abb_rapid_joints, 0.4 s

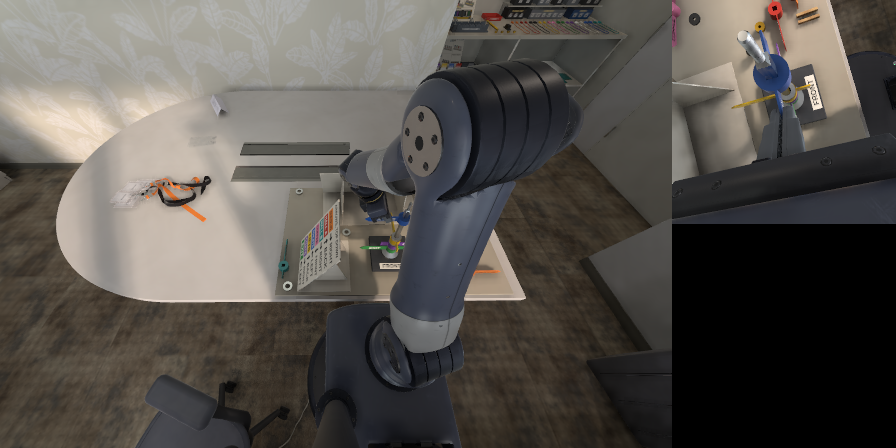R joints -17 25 106 -32 62 -55, 408 -6 262, 0 -49 -87, -100 0 0, 2. Torso joints 545. Base. Head 0 56. Camera 12 153 818, 56 0 -83, 0 -100 0
MoveAbsJ [-16.5,25.5,105.9,-32.3,61.8,-54.7], vmax, fine, tool0;
g_MoveTo 1.7;
Set_torso [544.5];
Set_base [0.0,0.0,0.0];
Set_head [-0.1,56.1];

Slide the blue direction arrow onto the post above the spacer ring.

MoveAbsJ [-16.5,26.8,106.4,-32.8,60.0,-53.6], vmax, fine, tool0;
g_MoveTo 0.0;
